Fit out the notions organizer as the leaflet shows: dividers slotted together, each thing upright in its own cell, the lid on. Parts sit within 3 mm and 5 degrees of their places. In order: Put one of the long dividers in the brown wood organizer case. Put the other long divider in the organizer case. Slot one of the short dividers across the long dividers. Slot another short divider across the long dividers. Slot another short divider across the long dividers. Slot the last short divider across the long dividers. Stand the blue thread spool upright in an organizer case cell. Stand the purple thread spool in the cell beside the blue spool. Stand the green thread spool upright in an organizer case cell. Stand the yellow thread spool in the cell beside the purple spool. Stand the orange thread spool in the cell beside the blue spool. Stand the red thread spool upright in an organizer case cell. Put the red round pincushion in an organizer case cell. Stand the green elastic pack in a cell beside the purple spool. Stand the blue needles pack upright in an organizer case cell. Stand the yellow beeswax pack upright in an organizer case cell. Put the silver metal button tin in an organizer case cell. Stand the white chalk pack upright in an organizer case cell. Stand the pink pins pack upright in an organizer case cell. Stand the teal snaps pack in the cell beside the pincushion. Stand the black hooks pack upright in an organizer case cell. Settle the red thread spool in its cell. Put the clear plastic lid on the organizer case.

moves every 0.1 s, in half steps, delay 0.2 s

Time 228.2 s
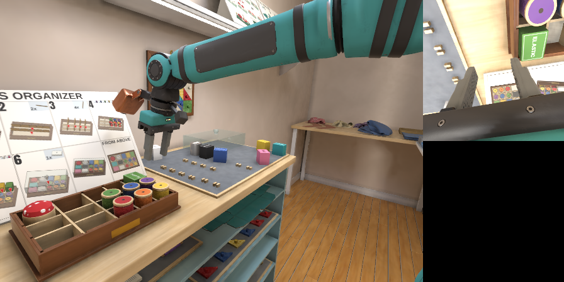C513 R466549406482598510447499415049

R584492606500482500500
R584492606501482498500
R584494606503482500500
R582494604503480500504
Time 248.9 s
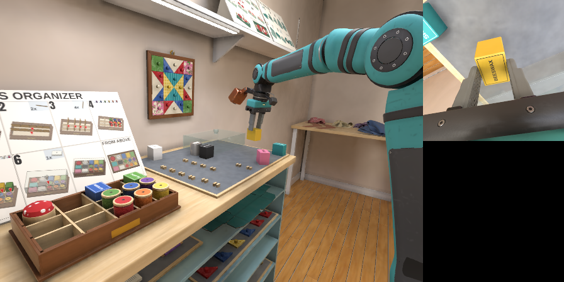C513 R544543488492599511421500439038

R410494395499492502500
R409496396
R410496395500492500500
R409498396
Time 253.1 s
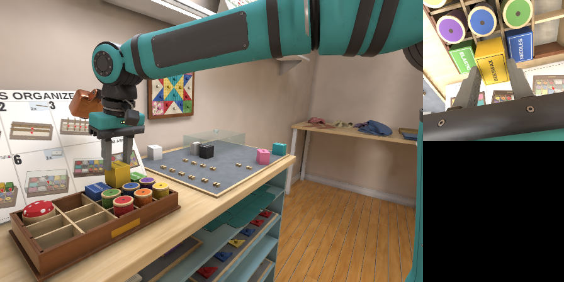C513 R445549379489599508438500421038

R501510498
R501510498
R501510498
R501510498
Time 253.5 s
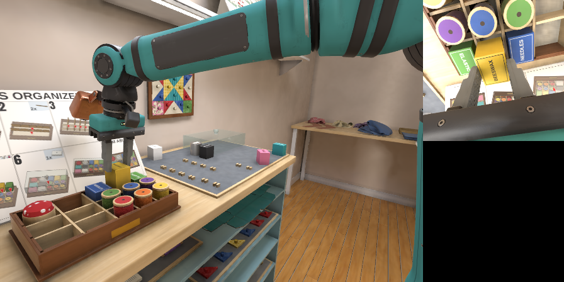C513 R445551379489599508438500421038

R501510498
R501512498
R503512500
R503512500
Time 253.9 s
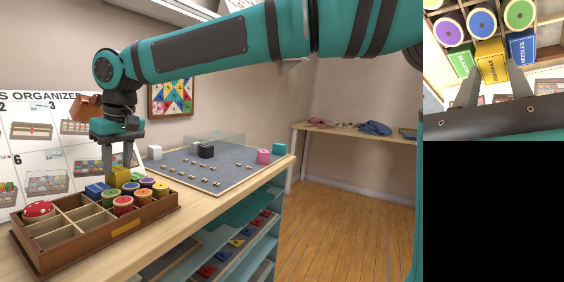C513 R445553379489599508438500421038

R503512500
R501510498
R501510498
R501510498
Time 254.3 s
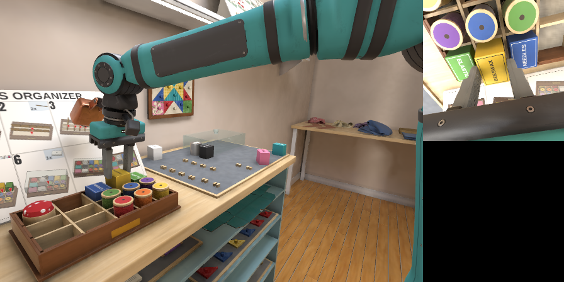C513 R445555379489599508438500421038

R501510498
R501508498
R501506498
R501504498
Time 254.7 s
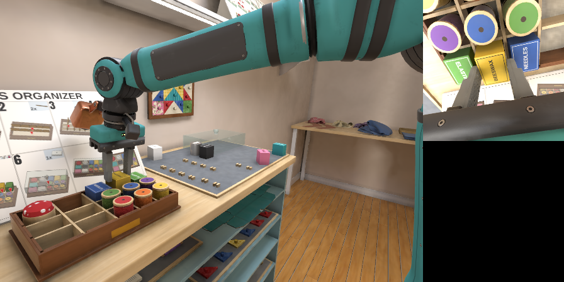C513 R445557379489599508438500421038

R503502500
R503502500
hold
hold
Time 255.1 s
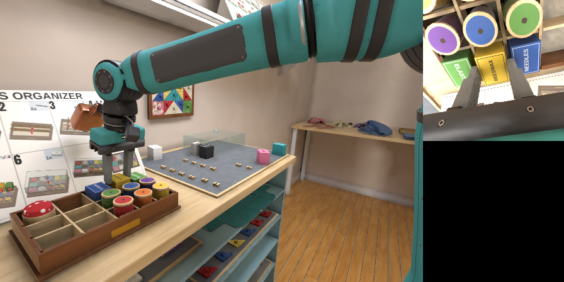C513 R445558379489599508438500421038

hold
hold
R501496498500500500514
R501496498500500500505
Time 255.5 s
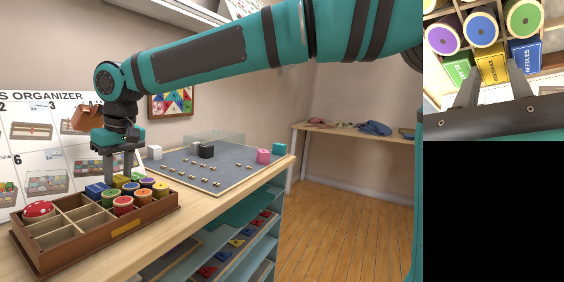C513 R445558379489599508438500421038

hold
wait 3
R500486500
R503472503500502500504
R510454510500506500500
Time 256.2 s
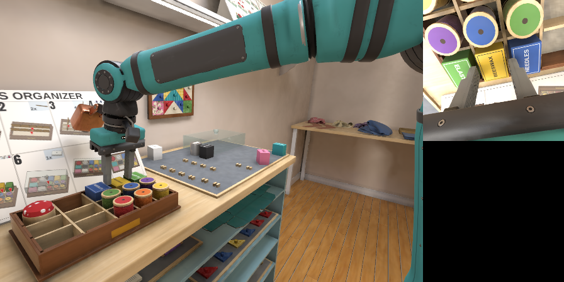C513 R445558379489599508438500421043

R524446525498512499500
R543452551496522499500
R563464575494534501500
R576480594493542499500
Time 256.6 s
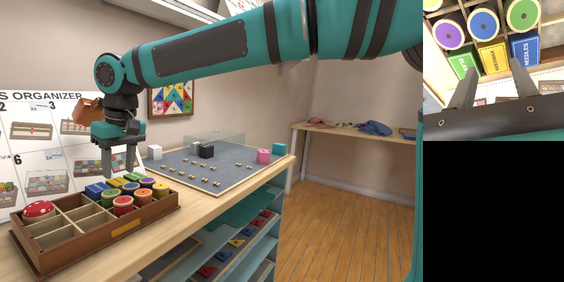C513 R447552381489599508436499423047

R581488603494546501505
R585492607493548499500
R584494609496548499500
R582494612494550498500
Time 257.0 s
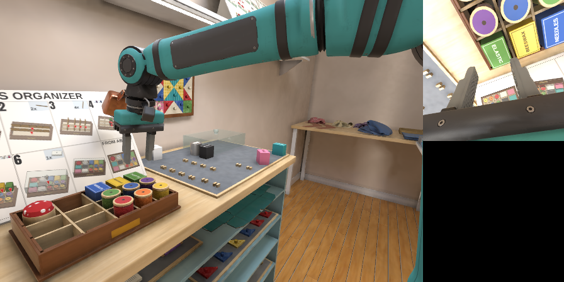C513 R457549394490599507421497438052

R573494612496550499500
R561494618496552499500
R547494622496552499500
R537494624496552499500
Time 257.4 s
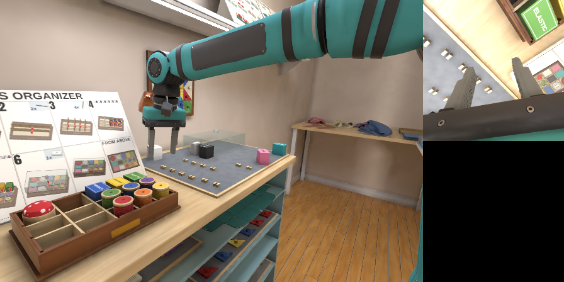C513 R469548411492600505408495461052

R530496626494552498500
R526496625497552497500
R526496625495552496500
R526496625497552497500
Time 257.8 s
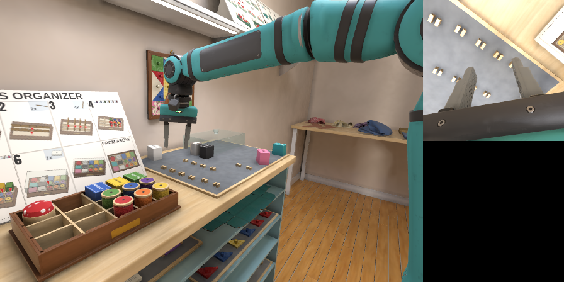C513 R475548432494600504401494490052

R528494627497552497504
R526496625497552497500
R525496624497552497500
R523496626497552497500
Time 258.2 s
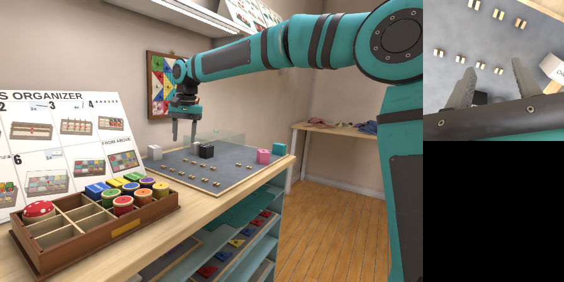C513 R479547448496600503401496514056

R523496626497550497500
R523496626497550497500
R524498621498550496503
R523512604498544496500
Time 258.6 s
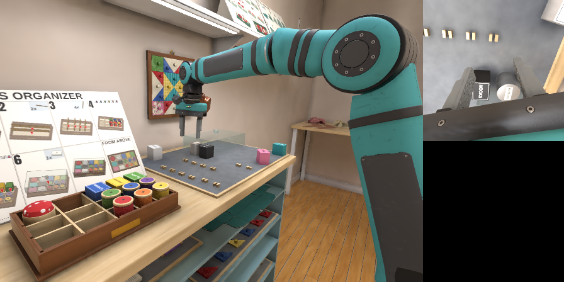C513 R483547470498600501410498543056

R519530581500534497495
R513542550500520497500
R508544525
R504530508
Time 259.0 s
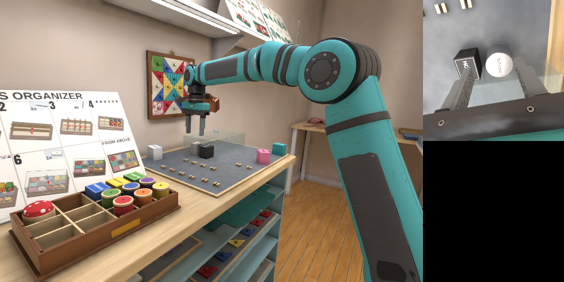C513 R485550483499600500420499559054

R502516501
hold
hold
hold
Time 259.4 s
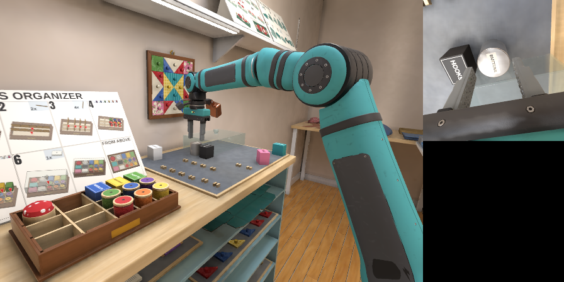C513 R486555485500600500421500562054

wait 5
R501496496
hold
hold
R500498497
R500502497
R500508497
R503512497
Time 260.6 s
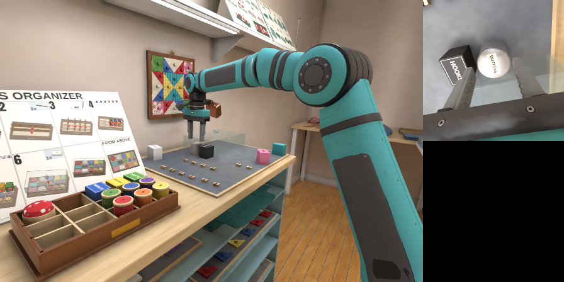C513 R486555485500600500421500561054

R503514497
R503514497500502500500
R501512498
R501512498
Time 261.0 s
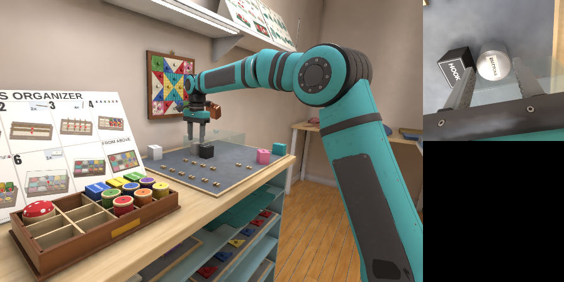C513 R486557485500600500421500561054

R501512498
R501512496
R501512496
R501510496
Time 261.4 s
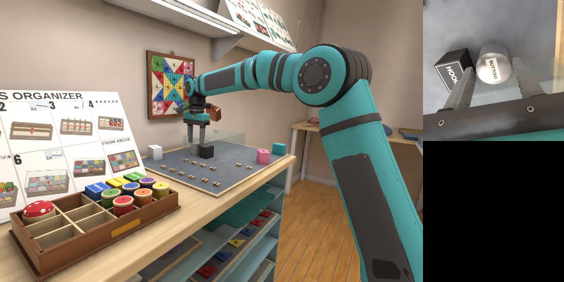C513 R486559485500600500422500562054

R501506498
R501502498
hold
hold
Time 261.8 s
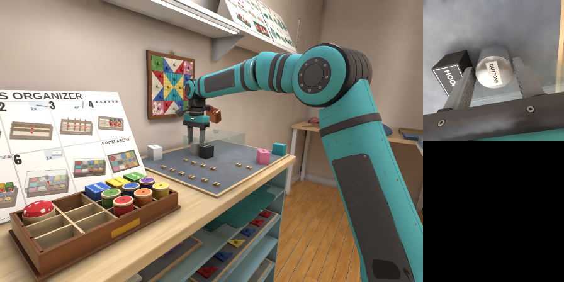C513 R486561485500600500422500562054

hold
R501496498500500500490
hold
hold
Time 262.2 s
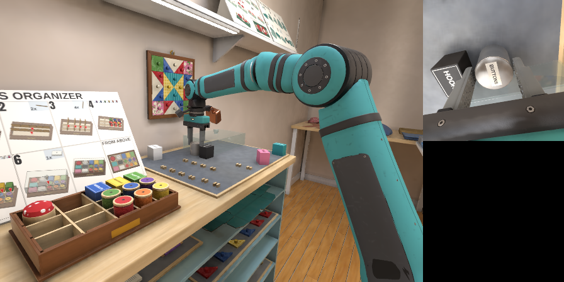C513 R486561485500600500422500562050

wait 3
R503484497
R503470497
R501446493
R499428486
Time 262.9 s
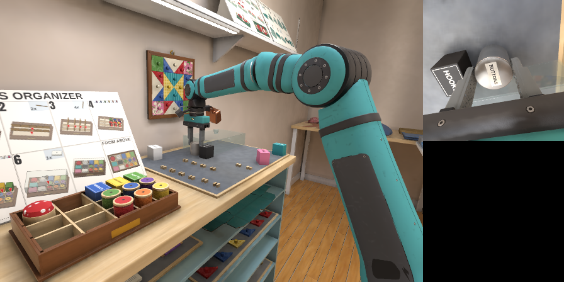C513 R486560485500600500422500562050

R494414466
R489410444
R482428415
R479452394
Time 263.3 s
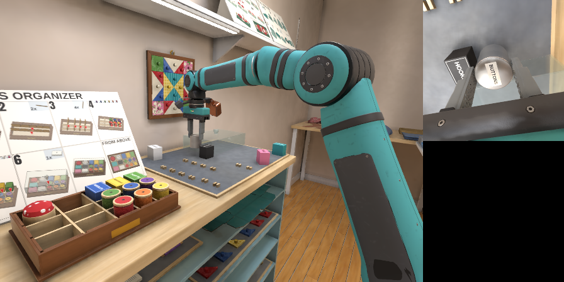C513 R485550482500600500422500562050

R474476380
R474488372
R473494369
R473496369
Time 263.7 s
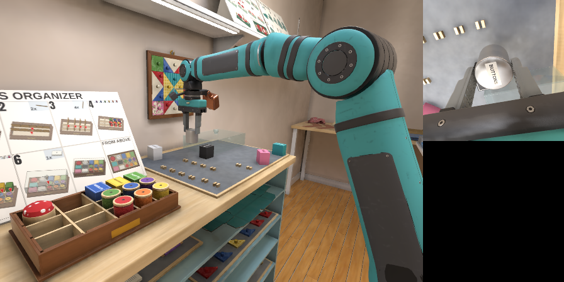C513 R481544463501600501422500562050

R473496369
R475496370
R476498369
R475498367499500502500
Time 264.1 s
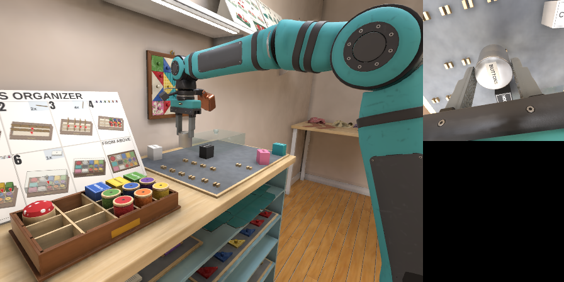C513 R477544447501600501422500562050

R471498369
R465498370
R455496375
R447496379
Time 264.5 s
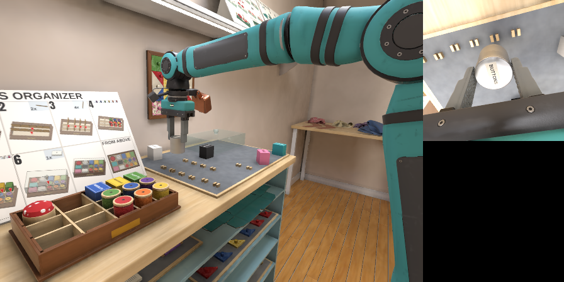C513 R472544427500600501422500562050

R439494382
R435496384
R431498386
R431498386
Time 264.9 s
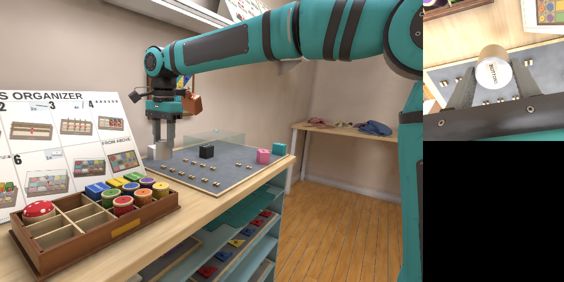C513 R463544410500600500422500562050

R430498387
R430498387
R430498387
R430498387
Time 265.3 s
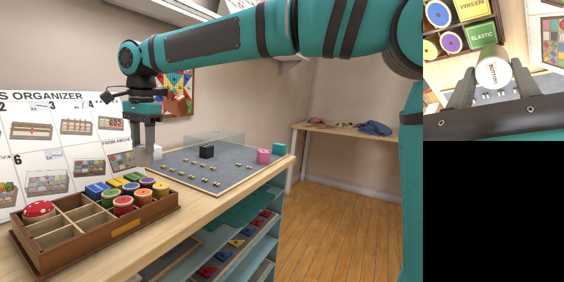C513 R453544393500600501422500562050

R430498387
R430498387
R430498387
R430500390
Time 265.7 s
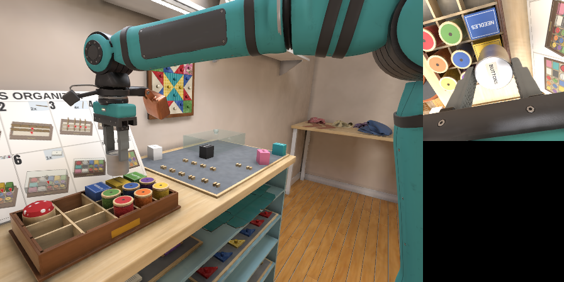C513 R442544377500600501422500562050

R438510402
R450522422
R468532450
R483534473
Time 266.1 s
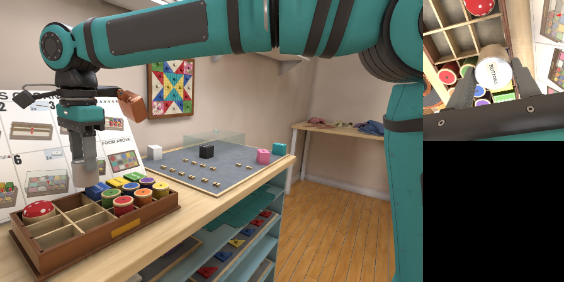C513 R431546362500600500422500562050

R495528488
hold
R501506498
hold
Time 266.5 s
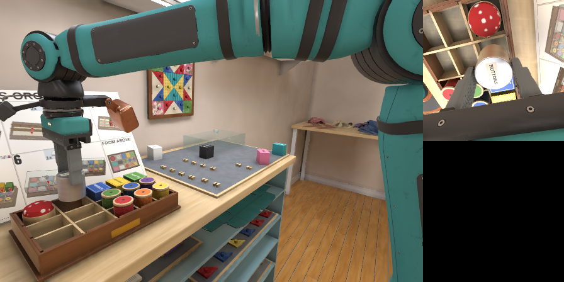C513 R429551359500600500422500562050

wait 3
R503496503
hold
R503498503
hold
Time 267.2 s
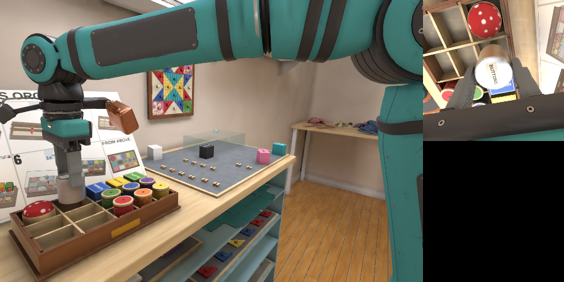C513 R429551359500600500422500562050

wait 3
R501498498
R501504498
R500508497
R500512497
R500512497
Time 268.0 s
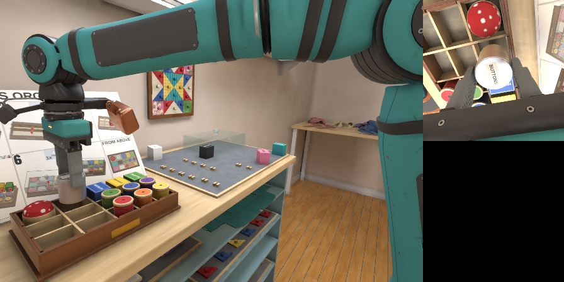C513 R429551359500600500422500562050

R501512498
R501512498
R502512501
R502514501
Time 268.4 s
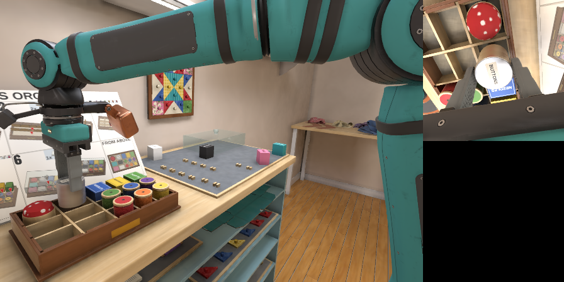C513 R429554359500600500422500562050

R502514501
R503514500
R503512500
R503512500
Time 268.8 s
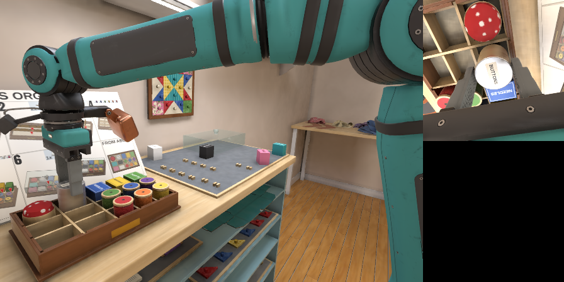C513 R429556359500600500422500562050

R501512498
R501512498
R501512498
R503510500
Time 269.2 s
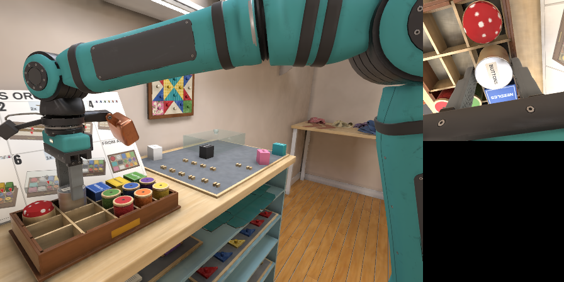C513 R429558359500600500422500562050

R503508500
R503508500
hold
R502504501
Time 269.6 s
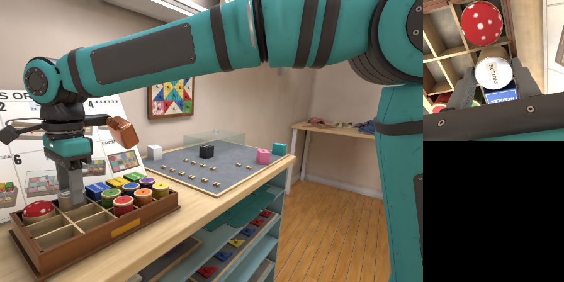C513 R429560359500600500422500562050

R502502501
hold
R501500498
hold
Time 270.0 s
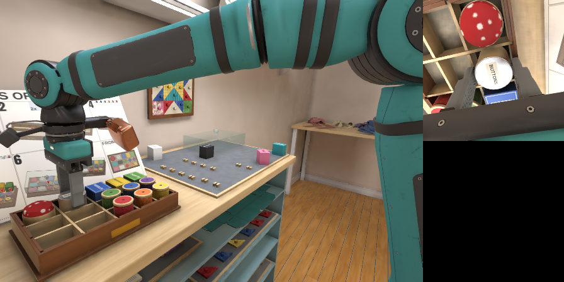C513 R429561359500600500422500562050

hold
hold
R503498500500500500514
R503498500500500500506
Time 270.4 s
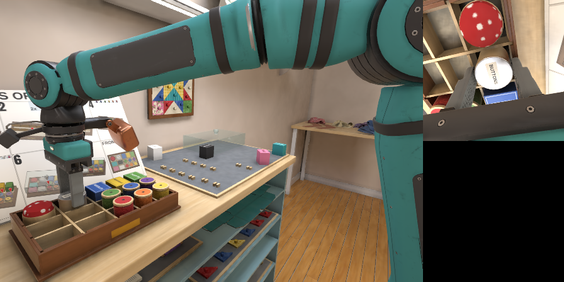C513 R429562359500600500422500562050

hold
hold
hold
hold
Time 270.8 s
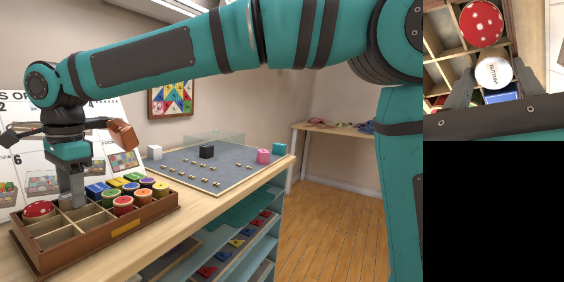C513 R429562359500600500422500562056

R500484500
R500468500
R503448505
R511436515
R528438541
R546450569500502500505
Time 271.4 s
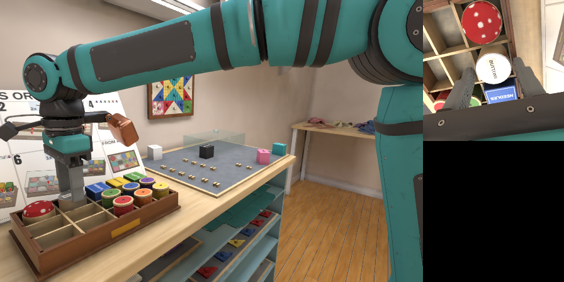C513 R430555360500600500422500562056

R562470595500504500500
R570484607500504500497
R573490612500504500500
R575494614500504500500
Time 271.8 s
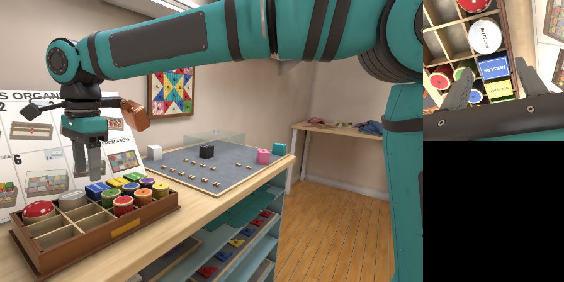C513 R437550371500600500422500563058

R575494614
R575494614502504501500
R573492612503504500500
R573492612503506500505
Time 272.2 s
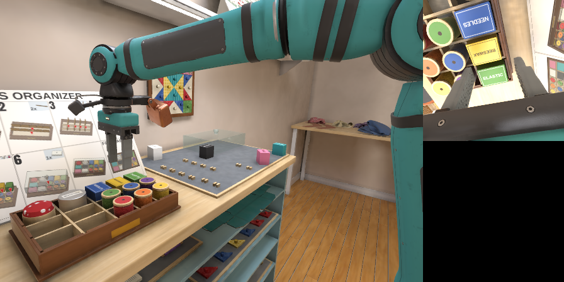C513 R448550388500600499424500564058

R573494612
R573496612501504498497
R573496612501504498500
R573496612501504498500
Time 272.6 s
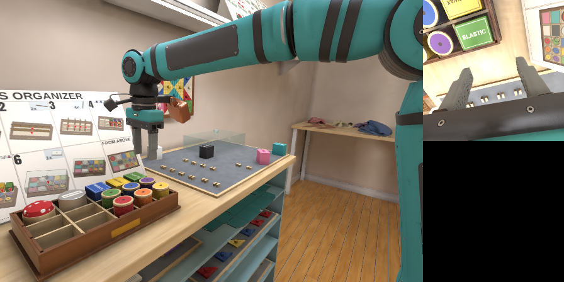C513 R460549407500600500425500566060

R569496614500506500500
R559496617502506501500
R536498620502508501500
R507500623503510500500
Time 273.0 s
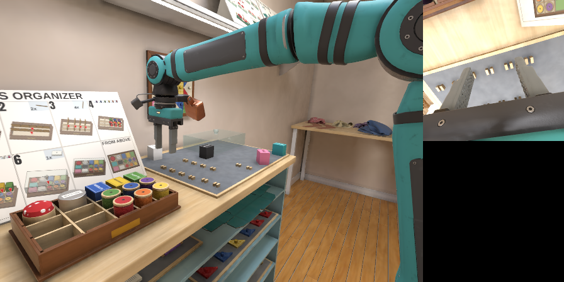C513 R469549422500600499427500568060

R477504621501510498500
R453508620501512498500
R435510613501510498500
R422508604503510500500
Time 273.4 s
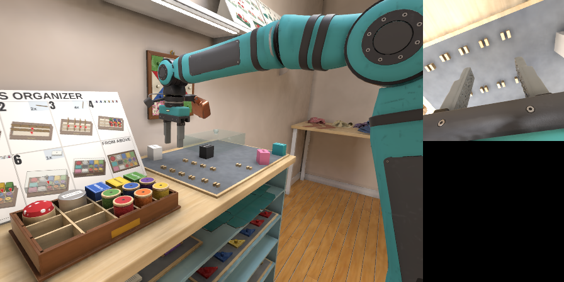C513 R468549440500600500430500572060

R407508587
R396506572502506501500
R397508555
R407510540
